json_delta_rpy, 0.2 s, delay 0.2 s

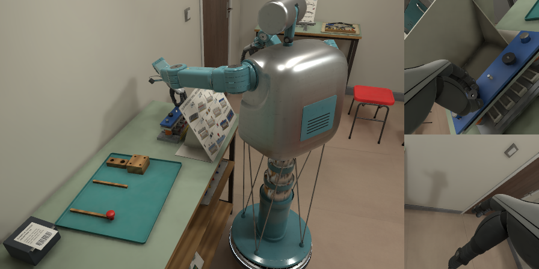R 515 -180 242, 0 0 -100, 100 0 0, 96, tips 15 -12 123, 21 106 124, 4 106 125. L 508 280 120, 0 -1 -100, 87 50 0, 17, tips 16 -31 124, 24 -62 125, 6 -64 125. Base. Camera -795 865 898, 72 -40 -57, -50 -86 -3

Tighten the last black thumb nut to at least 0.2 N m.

{"left": {"position": {"x": 0.2, "y": -0.2, "z": -0.7}, "rotation": {"roll": -0.2, "pitch": -0.1, "yaw": 5.3}, "grip": 0.19, "thumb": {"thumb_x": 1.0, "thumb_y": 9.1, "thumb_z": 2.1}, "index": {"index_x": 1.0, "index_y": -4.2, "index_z": 1.4}, "middle": {"middle_x": 0.3, "middle_y": -5.2, "middle_z": 1.2}}}
